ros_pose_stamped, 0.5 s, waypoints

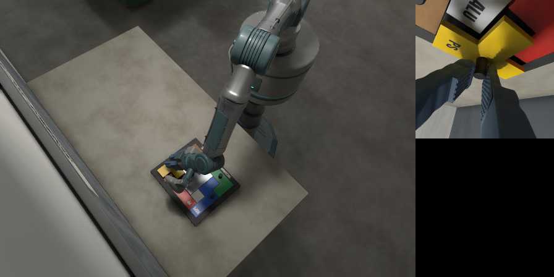R 658 75 53, 26 -57 -78, 93 37 4, 14. Base. Camera 878 430 1103, -35 -29 -89, -74 67 7
pose: {position: {x: 0.6582, y: 0.0750, z: 0.0526}, orientation: {x: 0.534, y: 0.776, z: -0.173, w: 0.287}}
gripper: {position: 0.0142}
base: {forward: 0.0000, left: 0.0000, turn_left: 0.000}

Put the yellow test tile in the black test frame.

pose: {position: {x: 0.6591, y: 0.0746, z: 0.0480}, orientation: {x: 0.535, y: 0.776, z: -0.172, w: 0.286}}
gripper: {position: 0.0005}
base: {forward: 0.0007, left: -0.0010, turn_left: -0.001}
